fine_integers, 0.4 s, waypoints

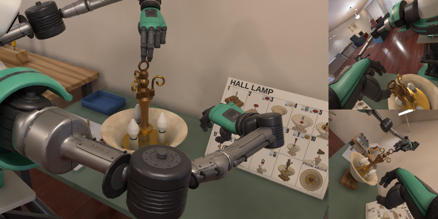R 491 -339 992, 34 47 -81, 0 87 50, 28, tips 15 25 124, 24 68 125, 6 69 125, -10 40 66, -21 39 60. L 494 -76 1142, -15 -9 -98, 61 78 -17, 46, tips 15 -16 124, 24 -78 126, 7 -77 125, -10 -40 65, -22 -40 58. Base. Camera -200 -813 1504, 64 61 -47, 69 -72 1
49060,-33936,99194,1303,27033,7267,2807,1498,2506,12409,2391,6772,12507,624,6854,12534,-968,3987,6588,-2107,3870,5990,49380,-7592,114197,-9941,-28534,2105,4637,1513,-1620,12422,2396,-7777,12579,667,-7736,12548,-1001,-4033,6459,-2187,-3987,5763,0,0,0

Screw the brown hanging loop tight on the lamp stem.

49046,-33992,99277,1130,27088,7265,2847,1508,2489,12411,2388,6729,12502,637,6889,12535,-972,3987,6576,-2084,3863,5995,49354,-7757,114401,-9133,-28684,2480,4666,1520,-1554,12421,2392,-7831,12574,664,-7743,12544,-1008,-4014,6522,-2087,-3887,5963,-4,-4,5
